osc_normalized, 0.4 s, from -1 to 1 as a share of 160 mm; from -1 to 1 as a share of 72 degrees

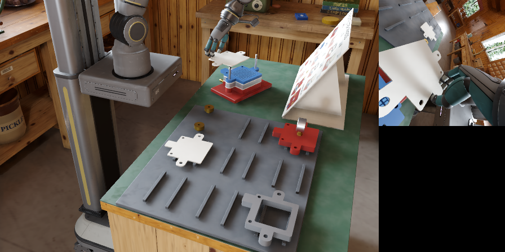R 337 95 154, -22 11 -97, -36 -93 -2, 23, tips 13 20 104, 18 54 105, 4 56 105. Base. Camera 721 -1070 657, -32 77 -55, 93 38 -1

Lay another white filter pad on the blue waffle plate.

[0.082, 0.285, -0.027, -0.005, 0.004, -0.051, 0.80, 0.000, 0.000, 0.000, 0.000, 0.000, 0.000, 0.000, 0.000, 0.000, 0.000, 0.000, 0.000]
